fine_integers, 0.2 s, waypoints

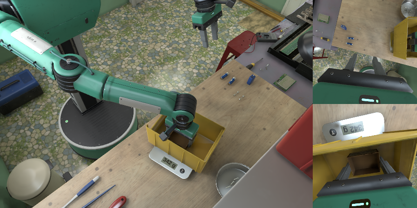R 763 59 44, 0 0 -100, -96 -27 0, 82. L 615 340 264, 34 3 -94, 9 -100 0, 49. Camera 1022 -265 869, -44 36 -82, 65 76 -1
76303,5891,4398,25003,-18941,-28,8228,61465,34024,26405,-30732,-1420,-5420,4889

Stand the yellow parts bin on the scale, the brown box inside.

76309,5909,4215,24999,-18951,-18,7938,61470,34018,26403,-30729,-1419,-5420,4889
